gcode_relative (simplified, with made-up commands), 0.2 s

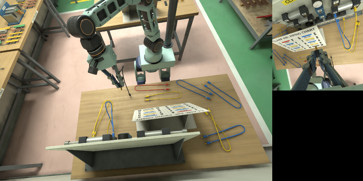R 418 -220 445, 22 22 -95, 7 -98 -21, 13. Base. Camera 737 -106 967, -46 -6 -89, 8 99 -11

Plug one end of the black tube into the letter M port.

G91 G1 X30.9 Y-3.0 Z-37.4 A0.1 B-4.4 C-0.7 S0.5
